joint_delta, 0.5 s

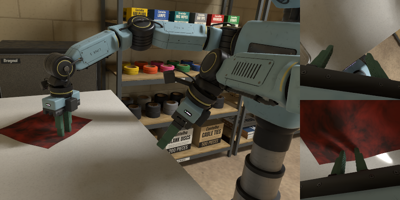R joints 95 26 -124 51 -66 70 -115, 597 -289 14, 0 0 -100, -72 -69 0, 22. L joints 92 24 -98 124 -117 67 -119, 369 -29 93, 33 -36 -87, -72 -69 1, 81. Torso joints 313. Camera 643 407 370, -42 -84 -34, -90 42 6

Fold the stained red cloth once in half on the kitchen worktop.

R539508484676462457653500 L500500500499501500499500
